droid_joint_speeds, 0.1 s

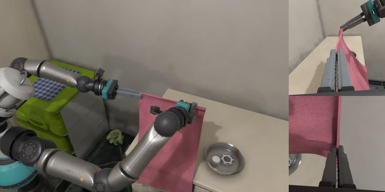R joints 122 94 -71 70 -89 76 -110, 372 -625 282, 89 -9 -44, 44 -4 90, 3. L joints 127 -17 -107 75 -18 -10 -29, 355 -413 278, 23 -97 -9, -97 -23 -1, 2. Torso joints 167. Camera -253 -767 878, 66 36 -65, 45 -89 -4

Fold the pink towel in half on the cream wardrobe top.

[-0.38, -0.24, -0.28, -0.03, 0.02, -0.49, 0.24, 1.00, -0.37, 0.02, -0.22, -0.06, -0.09, -0.33, -0.10, 1.00, 0.000]
